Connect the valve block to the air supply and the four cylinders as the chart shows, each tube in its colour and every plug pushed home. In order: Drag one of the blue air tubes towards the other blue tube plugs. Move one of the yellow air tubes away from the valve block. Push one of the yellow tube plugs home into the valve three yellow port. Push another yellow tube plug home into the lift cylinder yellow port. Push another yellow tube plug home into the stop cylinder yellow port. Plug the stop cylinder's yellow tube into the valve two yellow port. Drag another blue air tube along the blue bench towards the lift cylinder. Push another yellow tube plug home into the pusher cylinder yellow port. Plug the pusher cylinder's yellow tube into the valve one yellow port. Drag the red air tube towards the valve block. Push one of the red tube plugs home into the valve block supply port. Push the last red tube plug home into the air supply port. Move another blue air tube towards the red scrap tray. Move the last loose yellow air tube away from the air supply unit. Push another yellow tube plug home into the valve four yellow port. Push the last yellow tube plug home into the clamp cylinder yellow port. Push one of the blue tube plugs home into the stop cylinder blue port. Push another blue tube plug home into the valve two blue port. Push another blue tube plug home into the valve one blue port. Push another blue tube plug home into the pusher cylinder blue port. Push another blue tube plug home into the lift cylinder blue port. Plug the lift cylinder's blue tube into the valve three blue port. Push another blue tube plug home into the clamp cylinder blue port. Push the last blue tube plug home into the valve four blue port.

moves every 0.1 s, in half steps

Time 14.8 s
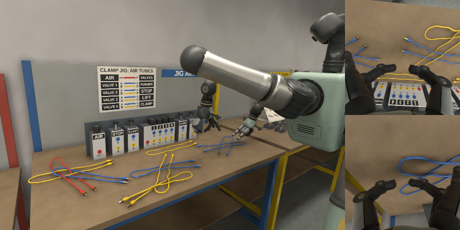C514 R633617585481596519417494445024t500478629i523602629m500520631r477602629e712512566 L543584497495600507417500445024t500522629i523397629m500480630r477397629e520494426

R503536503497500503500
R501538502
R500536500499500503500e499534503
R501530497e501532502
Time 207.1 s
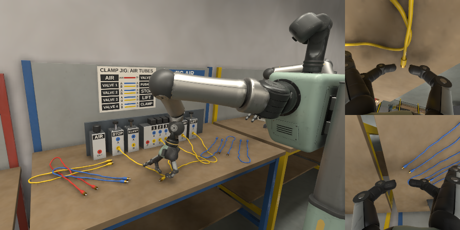C514 R652584582495600507417500445024t500478629i523600632m500520630r477599632e721494550 L494624459477596484580510441024t500522629i523397629m500480631r477398630e494515412

L501526497e497526505
L499520498e499518503
L501516497e499516504
L501506497e500510500
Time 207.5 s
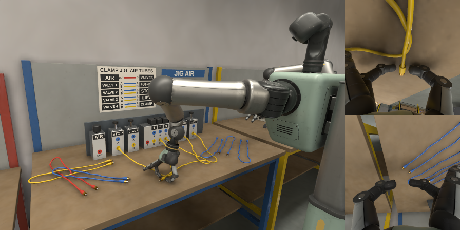C514 R652584582495600507417500445024t500478629i523600632m500520630r477599632e721494550 L494630459476596484580510441023t500521627i523397629m500480631r477398630e494520412

Lt500501502
L500504500
Lt500502503
L500504500500500500500t500501502m500502500r500499499
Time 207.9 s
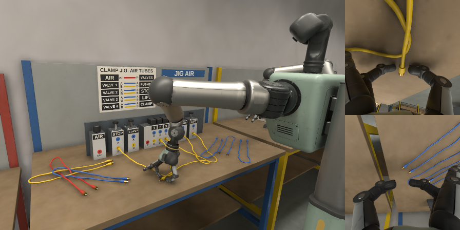C514 R652584582495600507417500445024t500478629i523600632m500520630r477599632e721494550 L494630459477596484580510441023t500520627i523397629m500480631r477398630e494520412

L500504500497500497500t500498502m500505500
L500502500496500493500t500497502
Lm500505500r500499499
L499502498499500498500t500497501m500505500
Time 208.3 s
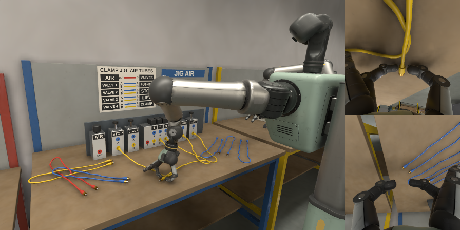C514 R652584582495600507417500445024t500478629i523600632m500520630r477599632e721494550 L494630459480596482580506441015t500518628i523396628m500485631r477399631e494520413

L499502498t500497501m500505500
Lt500497501m500505500
Lt500497501m500505500
Lt500498499i500502502m500506497
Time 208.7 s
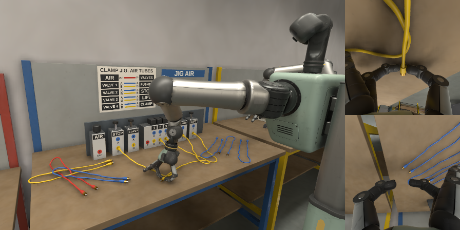C514 R652584582495600507417500445024t500478629i523600632m500520630r477599632e721494550 L494630459480596482580506441010t500516629i523396628m500489631r477399631e494520413

Lt500490494i500506505m500518488r500501501
Lt500483489m500527478r500504503
Lt500481487i500506505m500529476r500507506
Lt500481488i500506505r500507506
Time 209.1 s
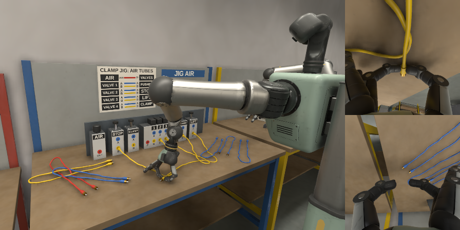C514 R652584582495600507417500445024t500478629i523600632m500520630r477599632e721494550 L494630459480596483580506441006t500515628i523397629m500491630r477404635e494520413

Lm500528478r500506505
Lr500506504
Li500499499m500529477r500493494
hold
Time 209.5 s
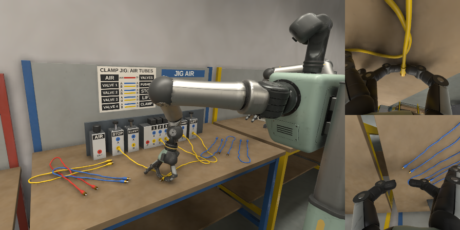C514 R652584582495600507417500445024t500478629i523600632m500520630r477599632e721494550 L494630459480596483580506441006t500514628i523397629m500490630r477406636e494520412

Lr500488491
Lr500493494
Lr500496496
hold
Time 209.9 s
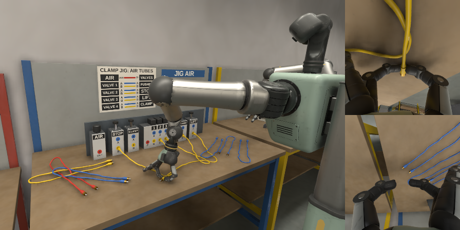C514 R652584582495600507417500445024t500478629i523600632m500520630r477599632e721494550 L494630459480596483580506441006t500514628i523396628m500490630r477399630e494520413

Lr500497497
hold
hold
hold
L499480498
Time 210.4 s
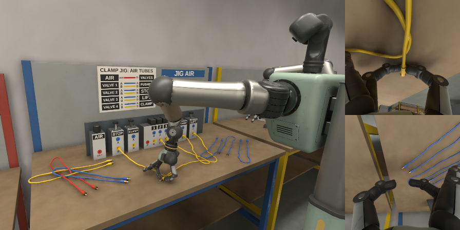C514 R652584582495600507417500445024t500478629i523600632m500520630r477599632e721494550 L494630459480596483580506441006t500514628i523396628m500490630r477398630e494520413

L497458503500506500500
L490446522503524501500
L485444540505542503500
L480448555505554503500e501472497
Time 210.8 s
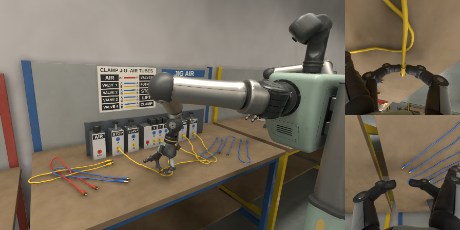C514 R651584582495600507417500445024t500478629i523600632m500520630r477599632e721494550 L493622462478597486573507432006t500514628i523396628m500490630r477398630e494516410

L478456557507556502500
L478464557507556502500
L479468561507556502500
L483472564509556501500
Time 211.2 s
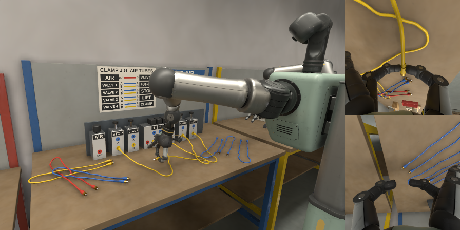C514 R652584582495600507417500445024t500478629i523600632m500520630r477599632e721494550 L487612478474597503533512407006t500514628i523396628m500491630r477398629e495513409

L488476569509556501500
L489482573509556501500e500492515
L492488576509556501500e500492519
L493490578511556501500e500496525
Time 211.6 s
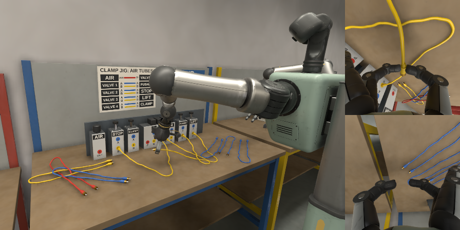C514 R652584582495600507417500445024t500478629i523600632m500520630r477599632e721494550 L485609492478596518497518402006t500514628i523396628m500491630r477398629e495512411

L496492579510556499500
L498496580510556497500
L501504582510556497500
L505514582509556495500
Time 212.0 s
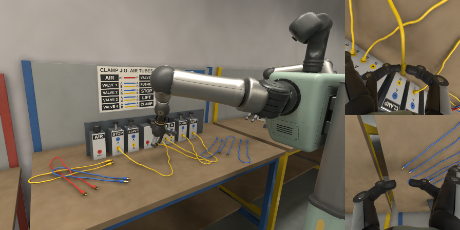C514 R651584582495600507417500445024t500478629i523600632m500520630r477599632e721494550 L484609513492594532453525415006t500514628i523396628m500491630r477398629e495512420

L507520582507556496500
L508528586506556494500e515510594
L507534582505550494500e522518602
L501536569503538497500
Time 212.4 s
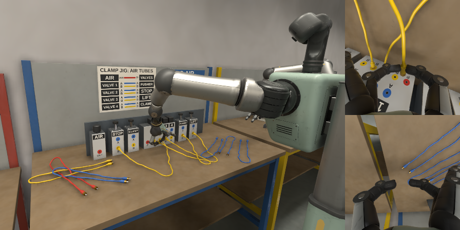C514 R651584582495600507417500445024t500478629i523600632m500520630r477599632e721494550 L485615531510593536425531442006t500514628i523396628m500491630r477397629e498515438

L494536554503524497500
L490530535502512499500
L490522520
L492510509
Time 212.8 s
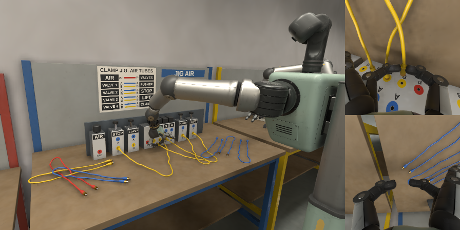C514 R652584582495600507417500445024t500478629i523600632m500520630r477599632e721494550 L484622541516592535419532452006t500514628i523396628m500491630r477397629e502521451

hold
hold
hold
hold
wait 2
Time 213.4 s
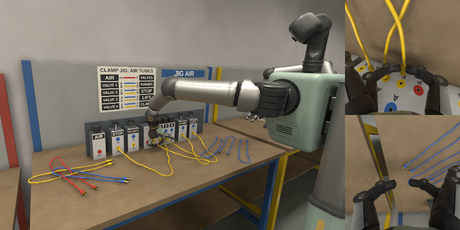C514 R652584582495600507417500445024t500478629i523600632m500520630r477599632e721494550 L483622541516592535419532451006t500514628i523396628m500491630r477397629e502521452

L501496496
hold
L501498496
hold
hold
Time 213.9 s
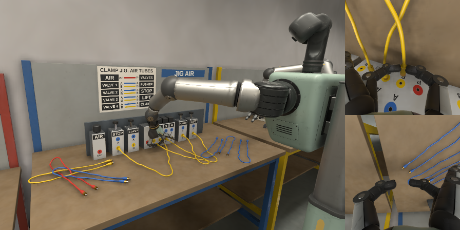C514 R652584582495600507417500445024t500478629i523600632m500520630r477599632e721494550 L483622541515592535419532451006t500514628i523396628m500491630r477397629e502521451

L497492503497502497500
L495488510494504494500
L495490516494504495500
L491496518
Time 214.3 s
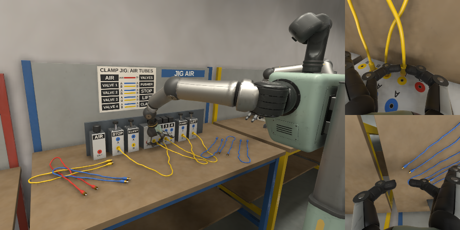C514 R652584582495600507417500445024t500478629i523600632m500520630r477599632e721494550 L482621543519593532419533452006t500514628i523396628m500491630r477397629e505522457

L490498516
L492498513
L492498509
L495498506
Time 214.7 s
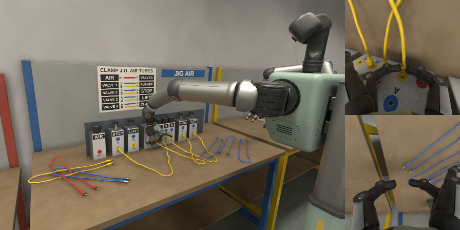C514 R652584582495600507417500445024t500478629i523600632m500520630r477599632e721494550 L480621547519593531419533452006t500514628i523396628m500490630r477397629e508524462

hold
hold
hold
L497498503503500501500
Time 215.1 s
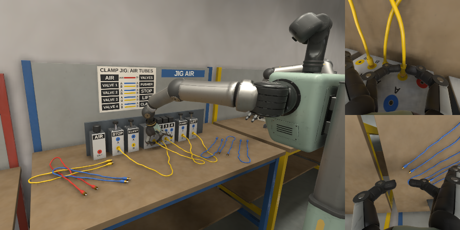C514 R652584582495600507417500445024t500478629i523600632m500520630r477599632e721494550 L480621547519593532419533452006t500514628i523396628m500490630r477397629e509524463

L494498506
L492498509
L493496511
L491496511
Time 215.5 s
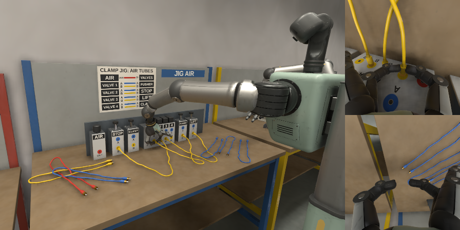C514 R652584582495600507417500445024t500478629i523600632m500520630r477599632e721494550 L479621548519593532418533452006t500514628i523396628m500490630r477397629e510526465

L489498512r500497497
L489496512r500496495
hold
hold
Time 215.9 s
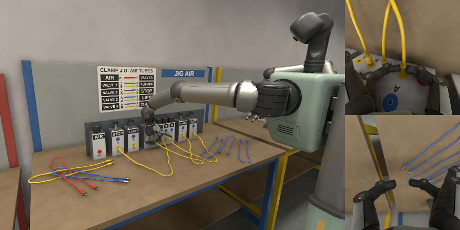C514 R652584582495600507417500445024t500478629i523600632m500520630r477599632e721494550 L479621548519593532417533454006t500514628i523396628m500490630r477396628e511527466

Lr500495495
hold
L493496511
L490494514
L490494514
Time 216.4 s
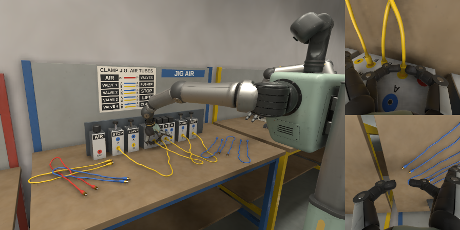C514 R652584581495600508417500445024t500478629i523600632m500520630r477599632e721494550 L479621549519593532417533455006t500514628i523396628m500490630r477395627e511527466

hold
hold
R482502495501492502500 L493494511t500491495m500517490r500501500
R462504487503484503500 L496494508t500500501m500501500r500501500
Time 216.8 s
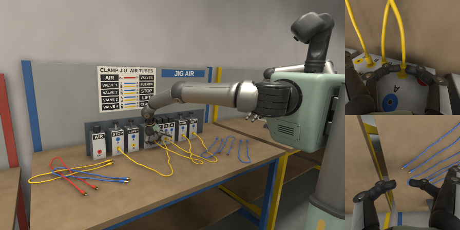C514 R651584581494600508418500443024t500478629i523600632m500520630r477599632e720494551 L479621549519593533417533455006t500514628i523396628m500490630r477396627e511527466

R435506474504480505500 L495494506t500501500r500499500
R412506467504476505500e448502527 L497496503m500501500r500497498
R399508460504474507500e431496528 Lt500501499m500501499r500496496
R394510458504474507500 L499496503m500500499r500497497
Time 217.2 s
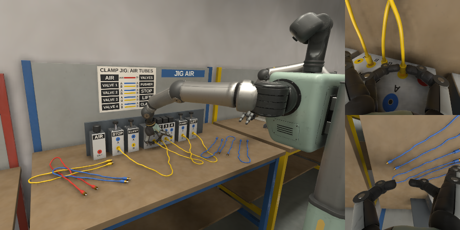C514 R633586575490599509429499430024t500478629i523600632m500520630r477599632e709492555 L479621549518593533417532455010t500516628i523396628m500488631r477395627e510526465

R394508458503472510500 L500494500t500505500m500496499r500498499
R392508457501472510500 L499492498t500509501m500491499
R394508458501474510500e414494514 L501478491i500501501m500490499r500500501
R394508456501472510500e413496511 L502462480498496501500t500504501m500494500r500502502
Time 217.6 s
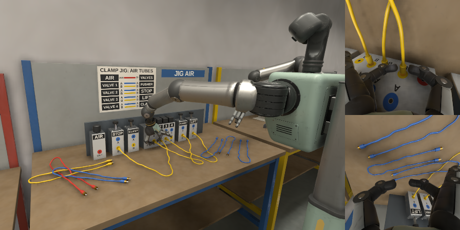C514 R612588567483598508443497418024t500478629i523600632m500520630r477599632e691490559 L479621548518593533417532454019t500520628i523396628m500483630r477394626e509524464

R393508454501472510500e414502508 L511442457497498503500t500500501m500498501r500503503
R396506455499474511500e418508505 L528432437496500508500m500501501e461444424
R401506458497474511500e421512502 L542430422495504512500e460454406
R404506461497474511500 L554432414495508516500
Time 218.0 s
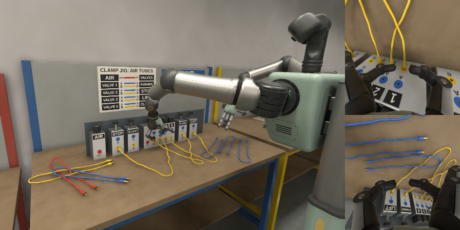C514 R585590557474597503463493407024t500478629i523600632m500520630r477599632e673491560 L483607536513594531415526454025t500522629i523397629m500479631r477397629e501513446

R418506467499478509500 L558438412495508518500
R437506474498482507500 L556442419495508518500
R457504482498486507500 L551450429494506514500
R476500491500490506500 L541460445495506512500r500500499
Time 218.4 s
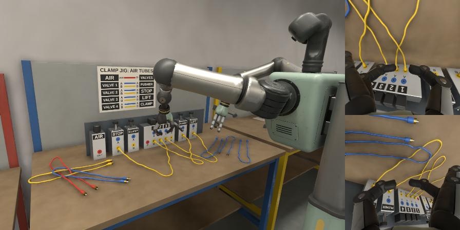C514 R570591551469595497478490403024t500478629i523600632m500520630r477599632e662494560 L494595519501596528410513458024t500522629i523397629m500480631r477398630e497505427

R492500496499494504500 L532470461497506509500
R500498500 L523480472498504507500r500499499
L512490486r500496497
L505496496499500503500r500496496
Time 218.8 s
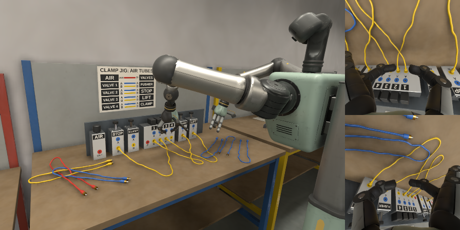C514 R569591550468595496480489403024t500478629i523600632m500520630r477599632e661495560 L498590512497596527408508461024t500522629i523397629m500480631r477400631e497503421

Lr500498498
hold
hold
hold
hold
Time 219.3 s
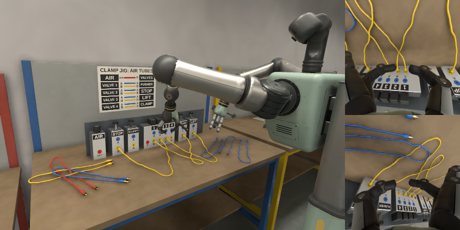C514 R569591550468595496480489403024t500478629i523600632m500520630r477599632e661495560 L498591512496596526408507461024t500522629i523397629m500480631r477397629e497503421

L504496499
L504496501
L504498501
hold
L504498499
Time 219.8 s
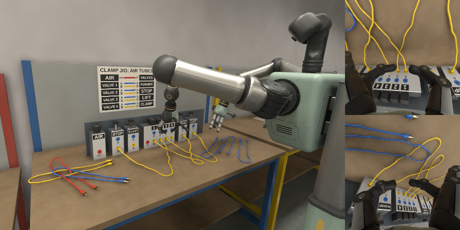C514 R569591550468595496480489403024t500478629i523600632m500520630r477599632e661495560 L499590513496596526408507461024t500522629i523397629m500480631r477398629e497503422

hold
B500502500
B501507501
B503514503
B506521505
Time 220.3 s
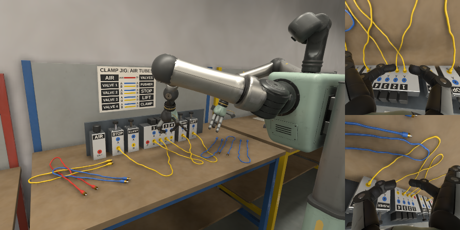C514 R567591550467594496481489402024t500478629i523600632m500520630r477599632e658495559 L497590512496597526408507460024t500522629i523397629m500480631r477398629e494503420

B508529506
B509536507
B510542508
B511547510
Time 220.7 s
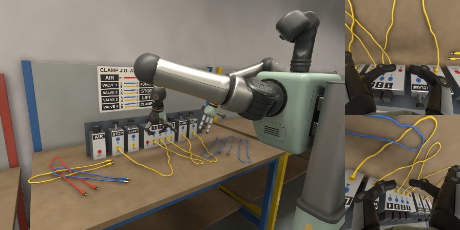C514 R549591542468595495483489402024t500478629i523600632m500520630r477599632e641495554 L480590503495597526409507458024t500522629i523397629m500480631r477398629e480503412

B513552511
B514557512
B515560512
B515562512
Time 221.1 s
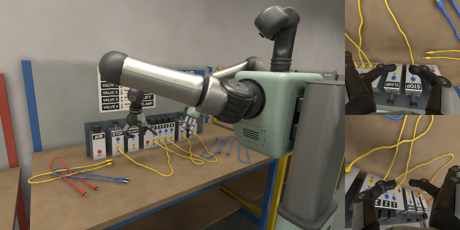C514 R521591530468595494486489402024t500478629i523600632m500520630r477599632e613495545 L453590488495596526411507455024t500522629i523397629m500480631r477398629e457503397

B516565513
B516568514
B516566513
B516566514
